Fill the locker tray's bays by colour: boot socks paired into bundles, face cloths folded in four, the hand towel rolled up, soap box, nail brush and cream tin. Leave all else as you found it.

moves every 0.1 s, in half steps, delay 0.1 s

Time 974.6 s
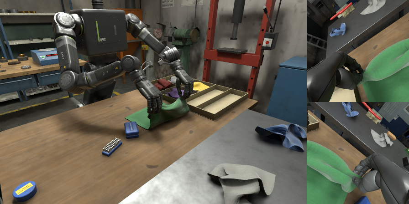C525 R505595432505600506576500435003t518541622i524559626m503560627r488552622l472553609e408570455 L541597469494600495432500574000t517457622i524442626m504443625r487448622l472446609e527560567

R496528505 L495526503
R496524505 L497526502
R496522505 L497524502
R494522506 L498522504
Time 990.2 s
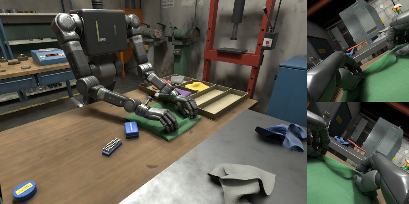C525 R526616427562574472559433455000t518546621i521562626m503560626r487553621l473555609e413584486 L549617451530573439453567557000t516453621i520438626m504440625r488446622l473444609e488584563

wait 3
R497496502 L498496504
R495494503t500514494i499483494m501491496r500502500l499501500 L494494506503500501500t502486494i500516494m501508497r500499499l500499500
R494492506501500502500t499500500i500491497m501496498r500505500l499505500 L493494507t500499500i500509497m501503499r500496500l500495500
R494492506t497489503i500498499m501500499r500508500l499508500e486502490 L494492506501500502500t499511503i500502499m500500499r500494500l500494500
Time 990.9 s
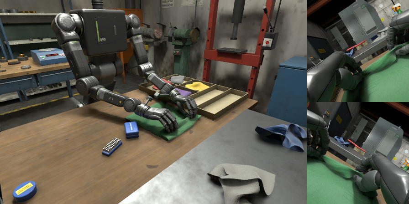C525 R525615428562574472559433455000t518546621i521562626m503560626r487553621l473555609e413584486 L549616451530574440453567558000t516454621i520438626m504440625r488446622l473444609e489584564

R493492507501500502500t497483503i500503499m500504499r500508500l500508500e485502488 L493494507501500502500t498518503i500497499m500495499r500492500l500491500
R492494505501500502500t497486503i500500499m500502499r500505500e487502492 L494492506t498514503i500500499m500499499r500496500l500496500
R494492506501500502500t499486501i500506500m500506500r500507500l501507500e490502495 L493492504501500502500t499516502i500494500m500494501r500493500l500493500
R493490504502500503500t500496500i500502500m500502500r500504500l500504500e488502493 L494490506502500503500t499511501i500498500m500498500r500496500l500497500
